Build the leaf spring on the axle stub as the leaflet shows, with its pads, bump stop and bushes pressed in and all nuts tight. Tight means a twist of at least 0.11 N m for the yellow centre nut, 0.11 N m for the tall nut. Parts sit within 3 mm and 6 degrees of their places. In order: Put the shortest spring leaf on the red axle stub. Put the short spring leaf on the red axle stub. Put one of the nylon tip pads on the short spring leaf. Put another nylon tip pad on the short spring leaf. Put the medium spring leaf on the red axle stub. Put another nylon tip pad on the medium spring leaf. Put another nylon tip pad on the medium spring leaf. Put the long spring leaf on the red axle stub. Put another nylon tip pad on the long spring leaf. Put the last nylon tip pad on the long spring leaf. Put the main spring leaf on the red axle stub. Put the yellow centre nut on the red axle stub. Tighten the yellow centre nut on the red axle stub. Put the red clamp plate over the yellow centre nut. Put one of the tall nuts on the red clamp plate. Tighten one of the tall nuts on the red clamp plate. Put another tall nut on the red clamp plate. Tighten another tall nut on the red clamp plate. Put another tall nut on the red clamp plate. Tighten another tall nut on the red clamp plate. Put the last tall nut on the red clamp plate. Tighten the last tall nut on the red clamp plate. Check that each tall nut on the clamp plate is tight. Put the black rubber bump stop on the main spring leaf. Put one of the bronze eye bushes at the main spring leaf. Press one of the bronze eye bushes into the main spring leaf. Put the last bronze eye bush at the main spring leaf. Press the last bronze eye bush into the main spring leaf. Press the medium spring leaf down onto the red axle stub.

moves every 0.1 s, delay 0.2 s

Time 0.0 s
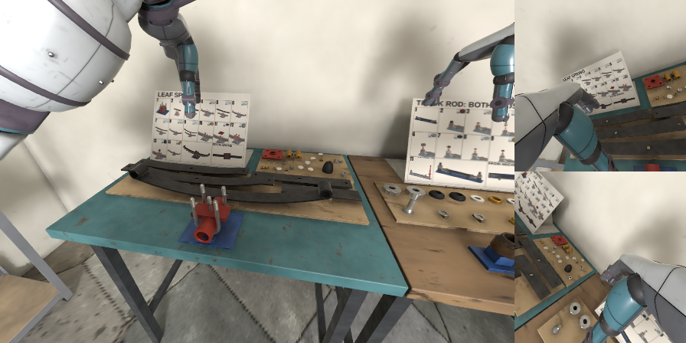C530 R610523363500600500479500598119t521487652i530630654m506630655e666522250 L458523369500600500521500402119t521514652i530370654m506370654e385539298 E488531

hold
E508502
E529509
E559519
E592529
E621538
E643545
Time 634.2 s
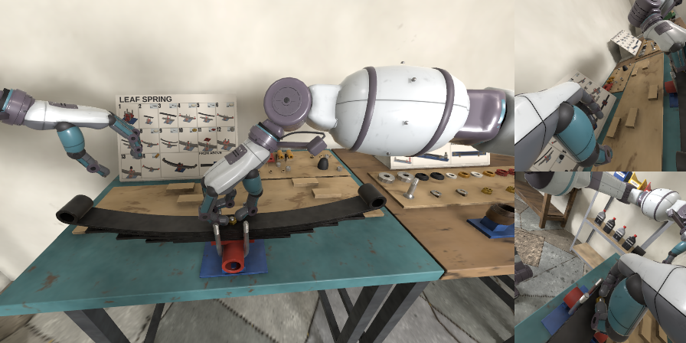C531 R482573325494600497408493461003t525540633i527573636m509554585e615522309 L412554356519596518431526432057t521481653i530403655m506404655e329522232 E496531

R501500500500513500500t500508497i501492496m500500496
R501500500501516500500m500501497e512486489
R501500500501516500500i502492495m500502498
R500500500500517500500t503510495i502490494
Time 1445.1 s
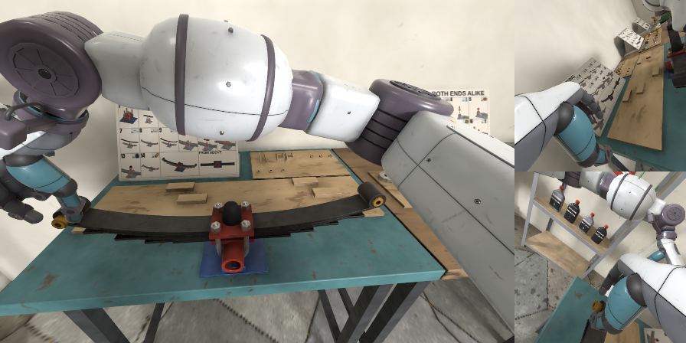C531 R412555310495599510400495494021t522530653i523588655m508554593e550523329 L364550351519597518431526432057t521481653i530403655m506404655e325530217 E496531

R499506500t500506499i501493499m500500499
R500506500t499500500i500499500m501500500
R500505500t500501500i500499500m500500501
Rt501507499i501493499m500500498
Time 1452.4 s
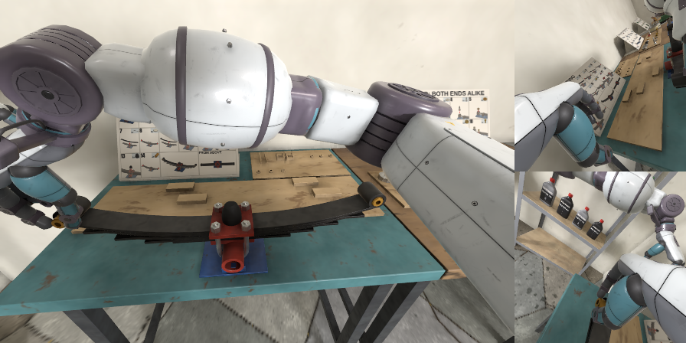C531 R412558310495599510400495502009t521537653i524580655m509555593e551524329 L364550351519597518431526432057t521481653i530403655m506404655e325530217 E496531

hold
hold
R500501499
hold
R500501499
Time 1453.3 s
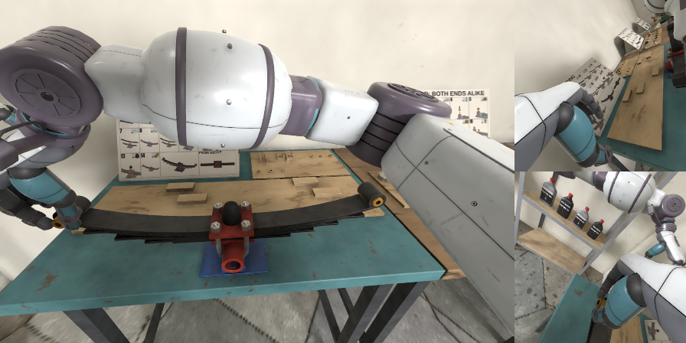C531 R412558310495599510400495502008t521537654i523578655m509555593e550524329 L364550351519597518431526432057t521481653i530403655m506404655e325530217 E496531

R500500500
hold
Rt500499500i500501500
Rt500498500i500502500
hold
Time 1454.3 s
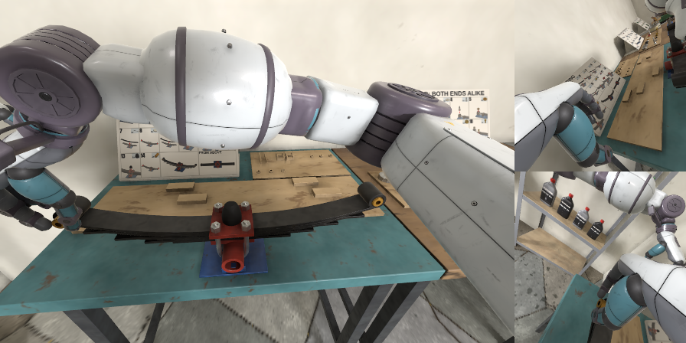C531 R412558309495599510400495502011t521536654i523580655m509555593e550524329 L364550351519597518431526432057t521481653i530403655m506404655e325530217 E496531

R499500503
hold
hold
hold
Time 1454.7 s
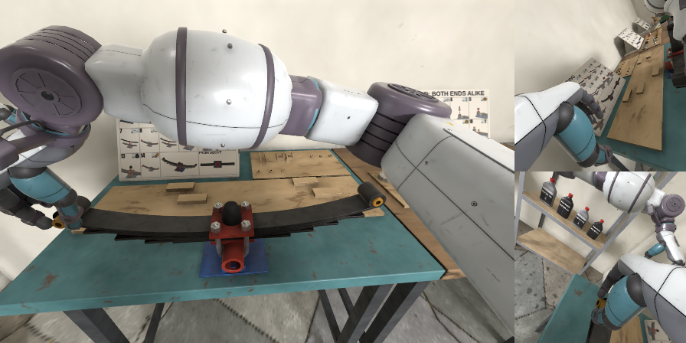C531 R412558310495599510400495502011t521536654i523580655m509555593e550524329 L364550351519597518431526432057t521481653i530403655m506404655e325530217 E496531

Rt500505500i499496500
Rt500505499i499497499
Rt501508498i500493498m499500497
Rt501508498i500493498m500499496
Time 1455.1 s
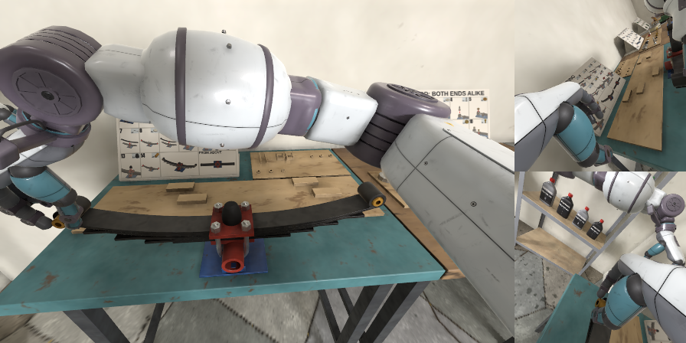C531 R412558310495599510400495502010t521537654i524580655m509554592e550524329 L364550351519597518431526432057t521481653i530403655m506404655e325530217 E496531

Ri500495499m500499496
Rt501507499i500496499m500500496
R500501501t501506499m499500496
Rt501507499
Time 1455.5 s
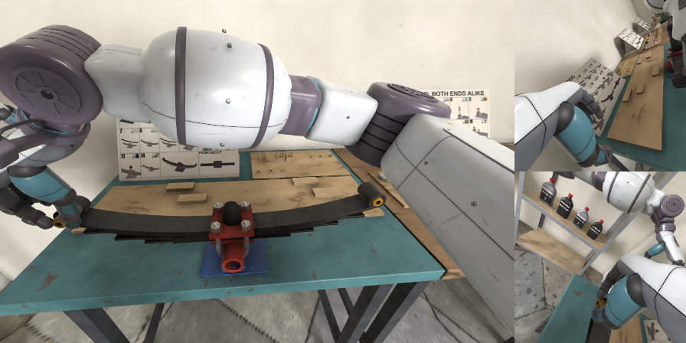C531 R412558310495599510400495502009t521537654i524577655m509555590e550524329 L364550351519597518431526432057t521481653i530403655m506404655e325530218 E496531

Rt501508498i500496499m499500496
R500501500t501509498i500495499
hold
R501501499t501509498m500499497
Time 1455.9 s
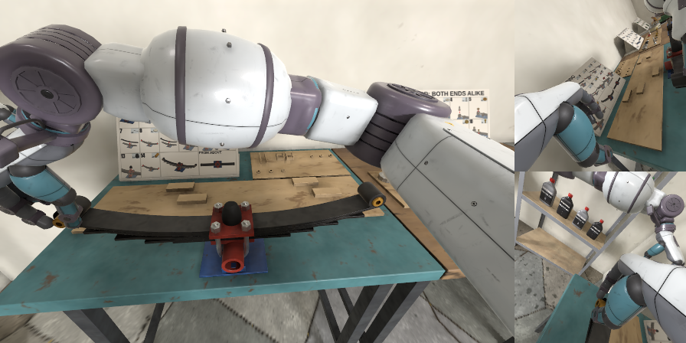C531 R412558311495599510400495502010t521537654i525577655m509557587e550524329 L364550351519597518431526432057t521481653i530403655m506404655e325530218 E496531

Ri500494498
R500502499m500499497
R500501499e501497500
R500501498
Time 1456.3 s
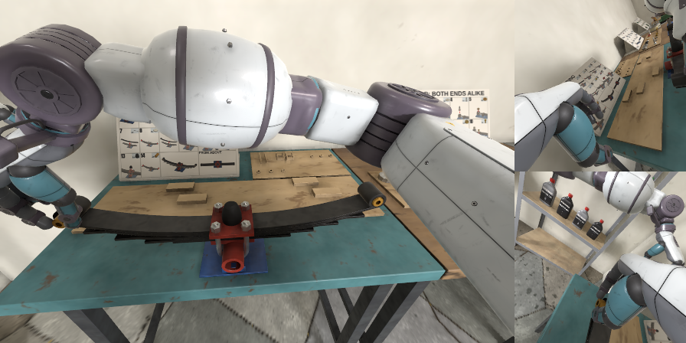C531 R412558310495599510400495502010t520537654i525577655m509558586e551524329 L364550351519597518431526432057t521481653i530403655m506404655e325530217 E496531

R500501499m500499497
hold
Rm500499498
hold
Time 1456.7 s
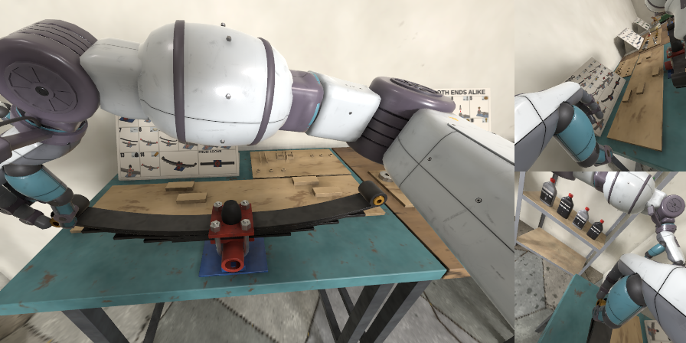C531 R412557309495599510400495502005t521540653i524575654m509556582e551522329 L364549351519597518431526432057t521481653i530403655m506404655e325529217 E496531

Rt500503499i500498499
Rt500499500i500499500m500501501
Ri500501500
hold
Rt500499500i500501500
Ri500502500
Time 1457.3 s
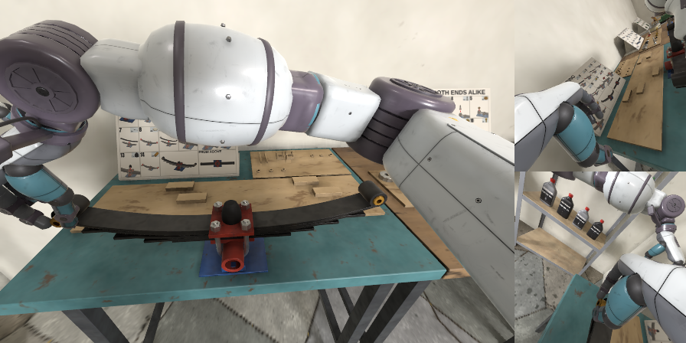C531 R412557309495599510400495502007t520539653i524576654m509556582e551522329 L364549351519597518431526432057t521481653i530403655m506404655e325529217 E496531

Rt500494500i499505500
Rt501490500i499509500m500498504
Rt501488500i498512500m500500505
Rt501489500i498513500m499498508
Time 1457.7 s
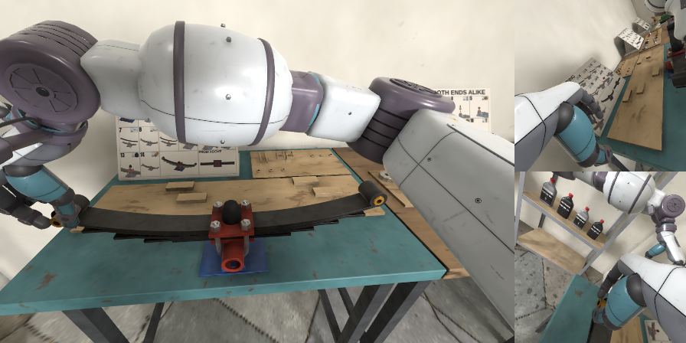C531 R412557309495599510400495502012t520535653i524580654m509557582e551522329 L364549351519597518431526432057t521481653i530403655m506404655e325529217 E496531

Rt500490500i498511500m499499506
Ri499506500m500499505
hold
hold
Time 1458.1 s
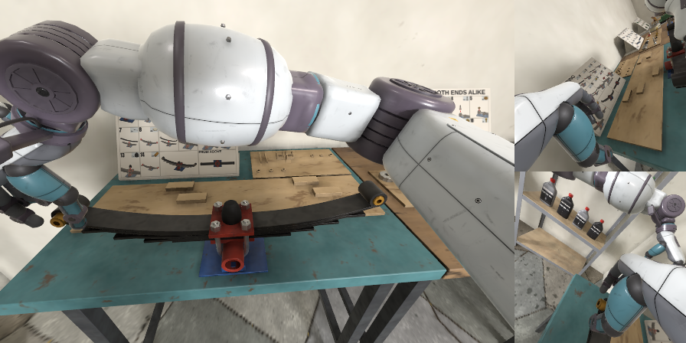C531 R412557309495599510400495502032t521522653i521595654m508554591e551522329 L364549351519597518431526432057t521481653i530403655m506404655e325529217 E496531

Rm500500501
hold
R500499499
R500497498
R500494497500499500500
R500492497500498500500
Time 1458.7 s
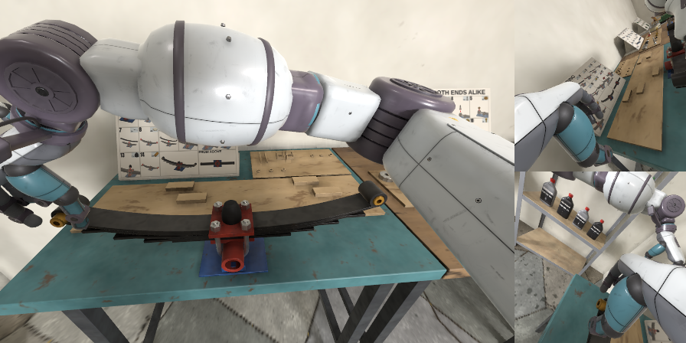C531 R412557309495599510400495502035t521520653i521596654m509554593e550522329 L364549351519597518431526432057t521481653i530403655m506404655e325529217 E496531

R500491497500497499500
R499492499500494497500
R499493501499492496500
R499493502499491495500
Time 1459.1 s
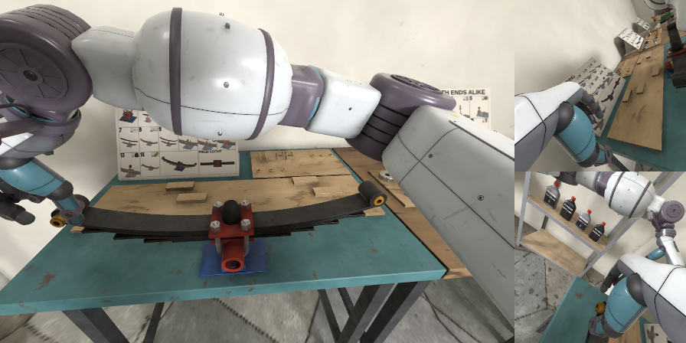C531 R412554308496599510400496498035t521520653i521596654m509554593e550521329 L364549351519597518431526432057t521481653i530403655m506404655e325529217 E496531

R499492501499490495500
R499491500499490495500
R499493501499491495500e489496499
R499494501500491496500 Le500498499
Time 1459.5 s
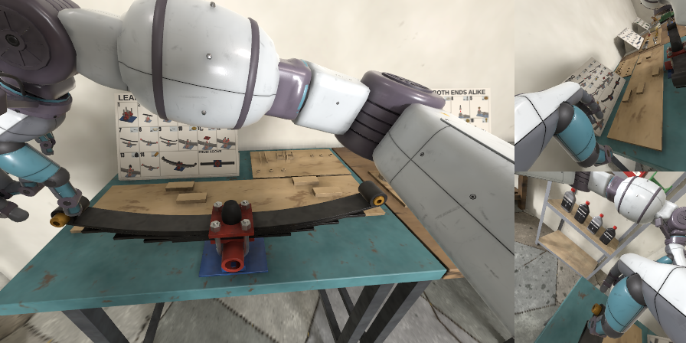C531 R412550308501600509401503484035t521520653i521596654m509554593e546520329 L364549351519597518431526432057t521481653i530403655m506404655e325529217 E496531

R499495500501491496500
R500496500502490497500
R500500500502490496500
R499499501502490496500
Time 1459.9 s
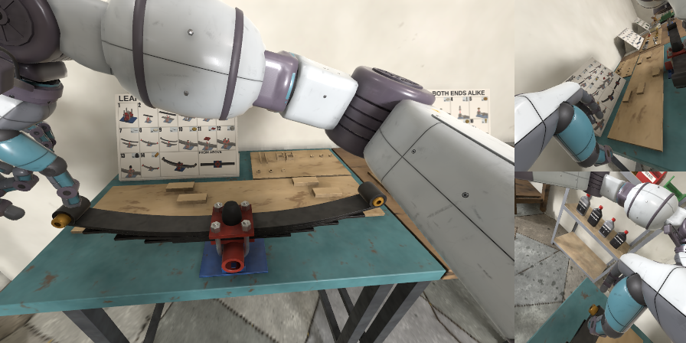C531 R412548309506599510405509471035t521520653i521596654m509554593e541519328 L364549351519597518431526432057t521481653i530403655m506404655e325529217 E496531

R499499501502491497500
R500500501503491497500
R500500500503490497500
R500499500502490496500
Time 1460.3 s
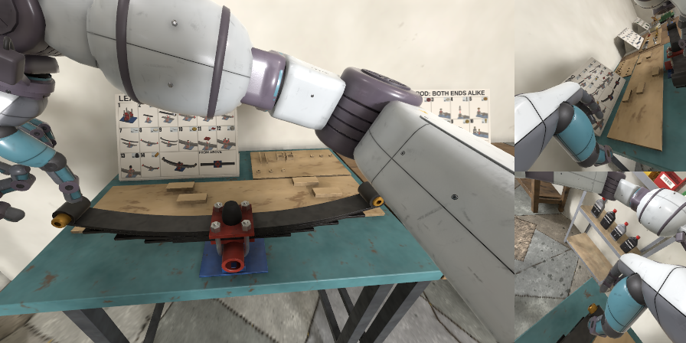C531 R412548309509599514410514458035t521520653i521596654m509554593e537519328 L364549351519597518431526432057t521481653i530403655m506404655e325529217 E496531

R499499501502490496500
R499499501503490497500
R499499500503491497500
R500499500502491497500e492490497
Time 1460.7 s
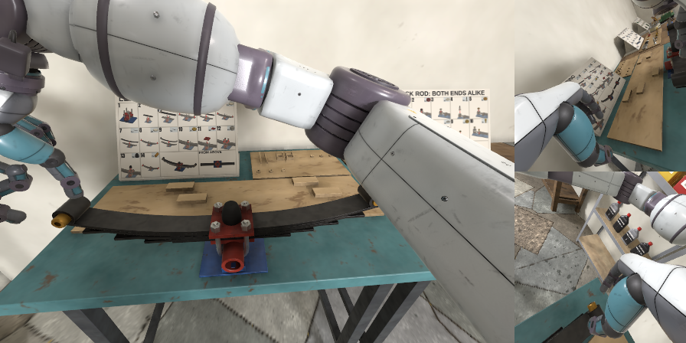C531 R412548310511598519419520446035t521520653i521596654m509554593e533519327 L364549351519597518431526432057t521481653i530403655m506404655e325529217 E496531

R500500500502490496500e495481496
R500500501503490496500e496475494 Le500500499
R500499500503490497500e496474493
R500500500502491497500e496476493
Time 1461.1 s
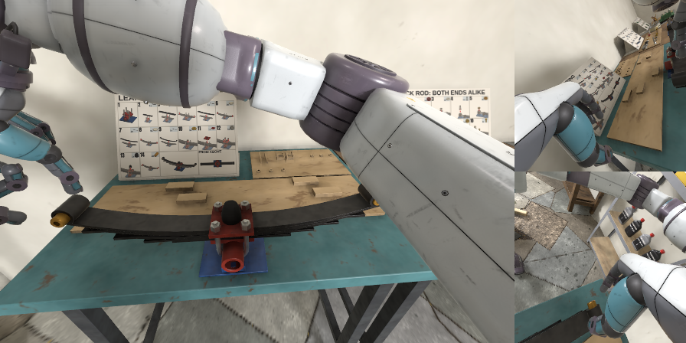C531 R412547310512596524428526435035t521520653i521596654m509554593e529515326 L364549351519597518431526432057t521481653i530403655m506404655e325530217 E496531

R500500500502491497500e495476492
R500499501502490497500e494475491
R500500501502490497500e494477491
R500498501502491497500e493481492
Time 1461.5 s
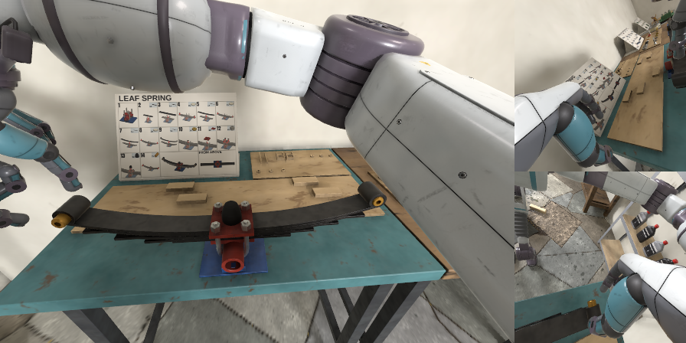C531 R412547310513595530439531427035t521520653i521596654m509554593e527504323 L364549351519597518431526432057t521481653i530403655m506404655e325529217 E496531

R501500501503490497500
R501500501503490497500
R500500501502490496500
R500499501502491496500
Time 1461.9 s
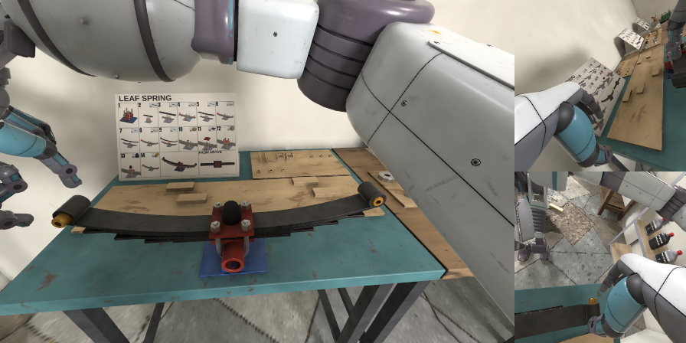C531 R412547311512593535452536420035t521520653i521596654m509554593e525498320 L364549351519597518431526432057t521481653i530403655m506404655e325530218 E496531

R500499500502491497500e491496496
R500499500503490497500
R500500500503490497500
R501501501503491497500
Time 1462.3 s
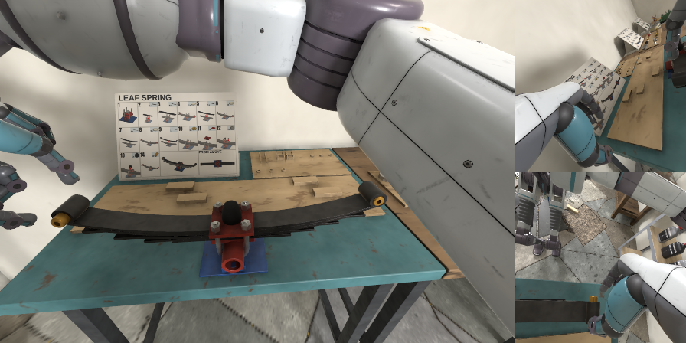C531 R412546311511591539465540415035t521520653i521596654m509554593e521497319 L364549351519597518431526432057t521481653i530403655m506404655e325529217 E496531

R501502501503491497500
R500503500503490498500
R500505500504490499500
R501506500504490499500e499498499
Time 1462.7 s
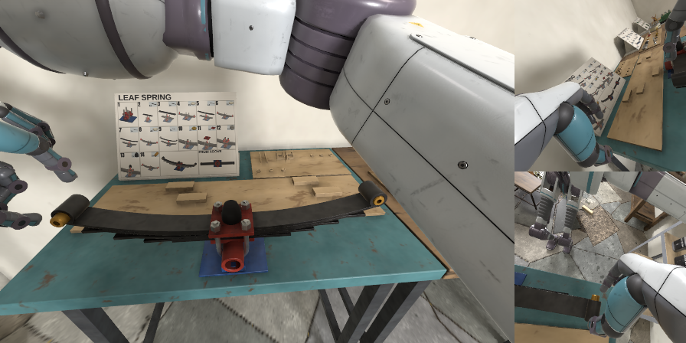C531 R412547312509589544479545413035t521520653i521596654m509554593e518496318 L364549351519597518431526432057t521481653i530403655m506404655e325529217 E496531

R501506500504490499500
R501506500504490499500
R501506500503491499500
R501504501503492499500
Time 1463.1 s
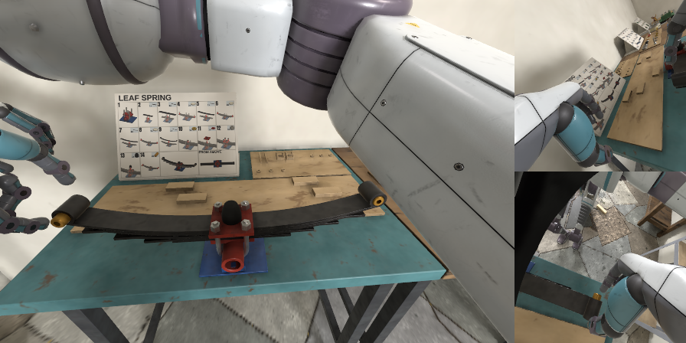C531 R412549312502586550493550414035t521520653i521596654m509554593e517496318 L364549351519596518431526432057t521481653i530403655m506404655e325529217 E496531

R500504501503493499500
R500504501502494499500
R500505501
R500505502e501499500
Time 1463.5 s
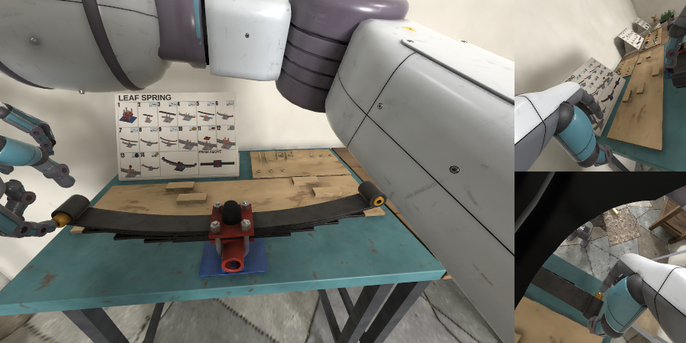C531 R412551313498584554504554416035t521520653i521596654m509554593e517497318 L364549351519597518431526432057t521481653i530403655m506404655e325529217 E496531

R500504502
hold
hold
hold
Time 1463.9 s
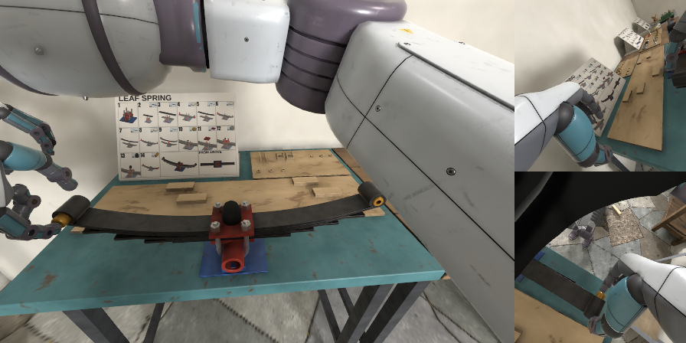C531 R412553313497584554505554416035t521520653i521596654m509554593e517498318 L364549351519597518431526432057t521481653i530403655m506404655e325530217 E496531

hold
R500500502499499500500
R499500503498499500500
R499501505497500500500
R499501505496500500500
R500501504
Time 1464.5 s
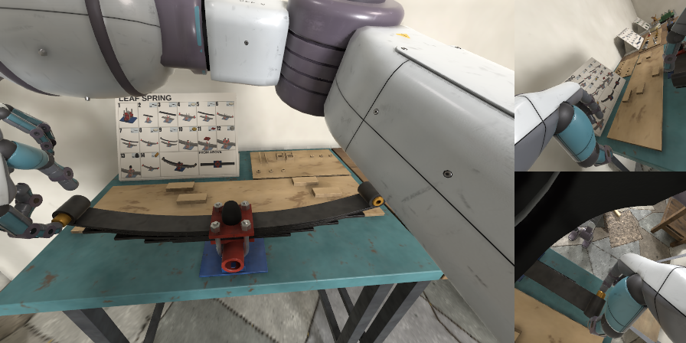C531 R412553315497585552506552415035t521520653i521596654m509554593e517499318 L364549351519597518431526432057t521481653i530403655m506404655e325530217 E496531

hold
hold
Ri500501500
hold
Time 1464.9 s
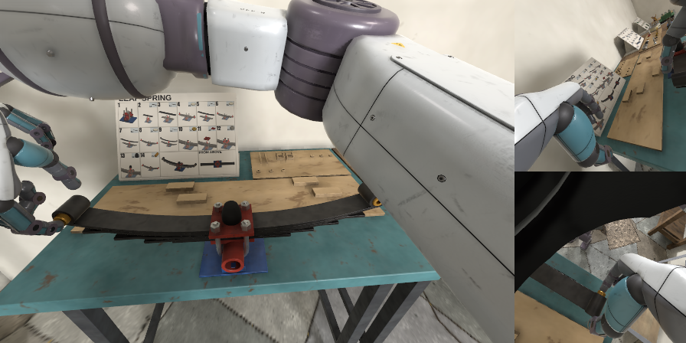C531 R412554315497587550506550414035t521520653i521596654m509554593e517500319 L364549351519597518431526432057t521481653i530403655m506404655e325530217 E496531

R500501503497500500500e500499500
R500501506494500500500e500499500
R500501508492500499500i500499500e499501500
R500502507491500499500i500499500e498502500
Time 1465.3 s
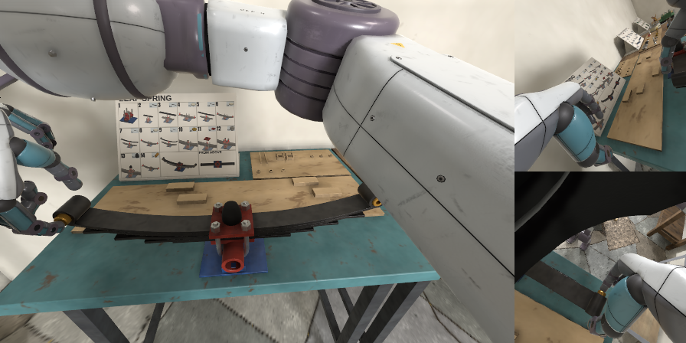C531 R412554316497588548506548412035t521519653i521597654m509554593e517501319 L364549351519596518431526432057t521481653i530403655m506404655e325530218 E496531

R499502506492500499500
R499502506493500500500
hold
hold
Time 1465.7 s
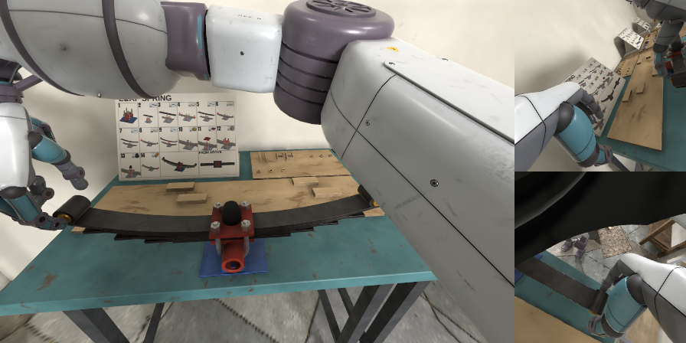C531 R412555318498593537507537407035t521519653i521596654m509554593e516501319 L364549351519597518431526432057t521481653i530403655m506404655e325530217 E496531

hold
hold
hold
R500501502498500499500
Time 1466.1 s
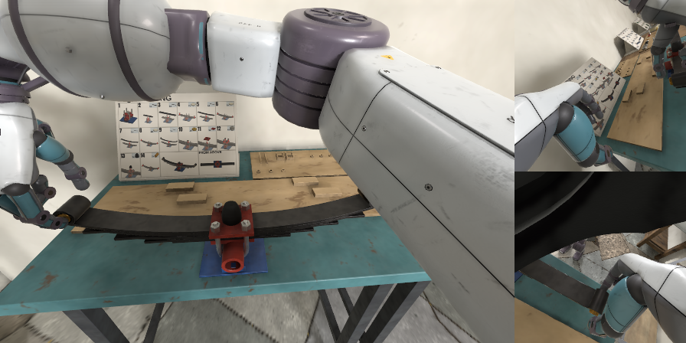C531 R412555319497594535506535406035t521519653i521596654m509554593e516503320 L364549351519597518431526432057t521481653i530403655m506404655e325530218 E496531

R499501504496500499500
R499501503
hold
hold
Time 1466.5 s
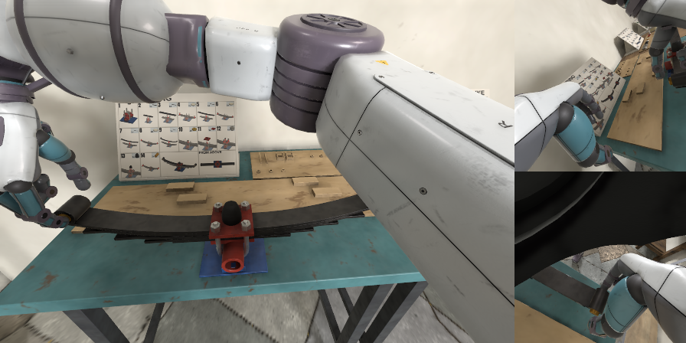C531 R411555320498595531507531405035t521519653i521596654m509554593e515504320 L364549351519597518431526432057t521481653i530403655m506404655e325530217 E496531

hold
hold
R500500502
R499500503
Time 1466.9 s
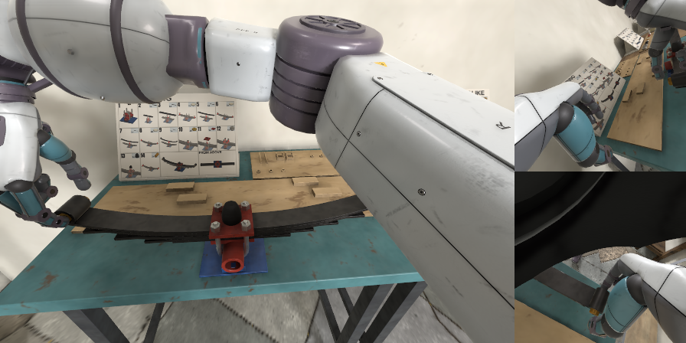C531 R411555320498595531507531405035t521519653i521596654m509554593e515505320 L364549351519597518431526432057t521481653i530403655m506404655e325530218 E496531

R499500504
R499500503
R500499502
hold
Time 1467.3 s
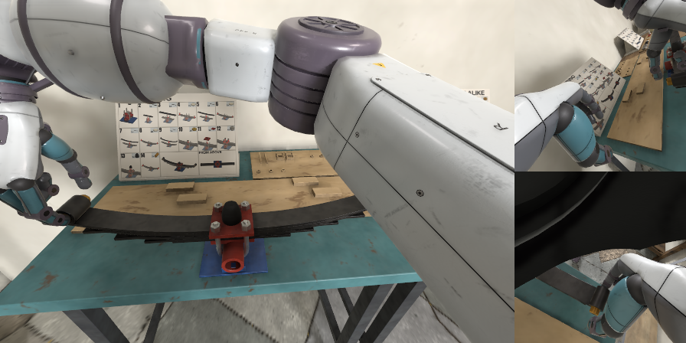C531 R411555321498595531507531405035t521519653i521597654m509554593e515505320 L364549351519597518431526432057t521481653i530403655m506404655e325530217 E496531

R500500501
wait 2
R500500498i500498500
R501499496
R501496493499501500500e503495499
R501492492499503500500
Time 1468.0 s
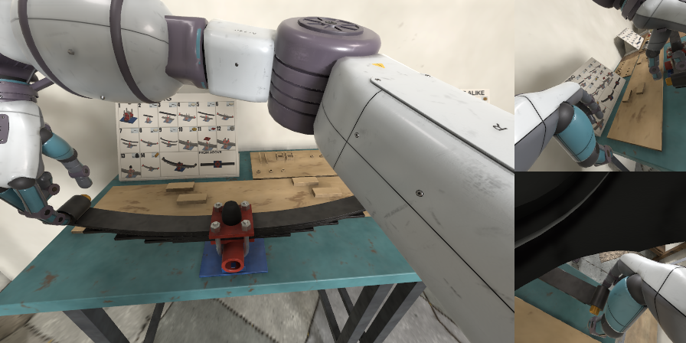C531 R411555321498595531507531405035t521519653i521597654m509554593e514505320 L364549351519597518431526432057t521481653i530403655m506404655e325530217 E496531

R501486493499506500500i500501500
R501482496498508500500
R500482499497510500500
R499486500497510501500e504493499
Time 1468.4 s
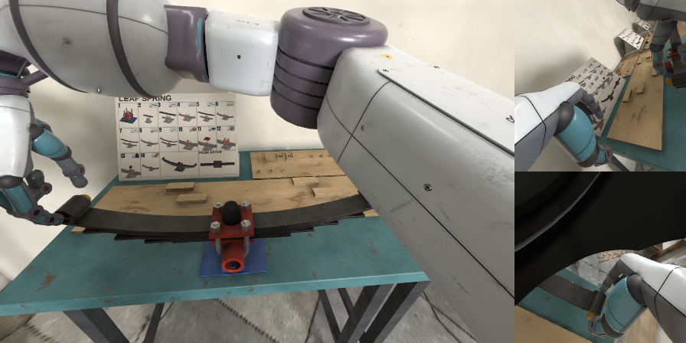C531 R412552318500595530502530405035t521519653i521596654m509554593e515503319 L364549351519596518431526432057t521481653i530403655m506404655e325530218 E496531

R499493500497510501500
R499497501498510501500
R499500502498511501500
R499499503497511501500
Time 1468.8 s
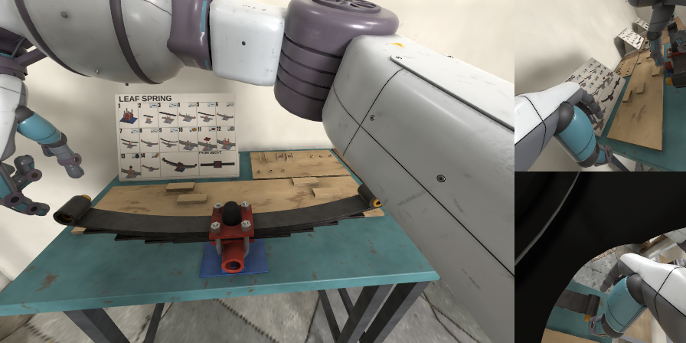C531 R412546317503596527488527404035t521519653i521596654m509554593e517500319 L364550351519596518431526432057t521481653i530403655m506404655e325530218 E496531

R499499503497510501500e506499501
R499499503498510501500
R499499502498510500500
R499499502498510501500
